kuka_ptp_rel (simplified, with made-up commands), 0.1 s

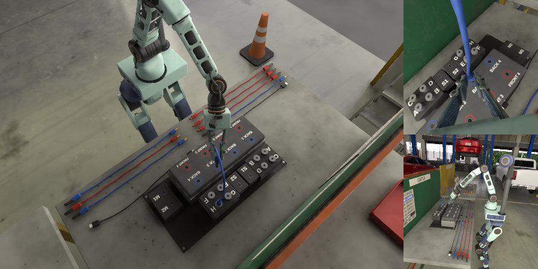R joints -4 19 3 120 -61 27 94, 564 -45 212, 46 -33 -82, -57 -82 2, 20. Torso joints 380. Base. Camera 881 -370 1161, -39 31 -87, 63 78 -1

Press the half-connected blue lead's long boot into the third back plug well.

PTP_REL {A1 -0.23, A2 0.24, A3 -0.15, A4 0.06, A5 -0.47, A6 -0.11, A7 0.63}
GRIP(10.4)
